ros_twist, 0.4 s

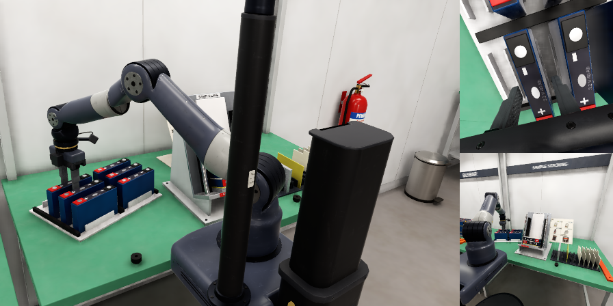R 609 280 103, 0 0 -100, -94 -35 0, 44. Base. Camera -506 548 704, 71 -58 -40, -60 -80 8

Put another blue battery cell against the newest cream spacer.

twist: {linear: {x: 0.001, y: 0.000, z: -0.026}, angular: {x: 0.00, y: 0.00, z: 0.00}}
gripper: {position: 0.044}
cmd_vel: {linear: {x: 0.000, y: 0.000}, angular: {z: 0.000}}
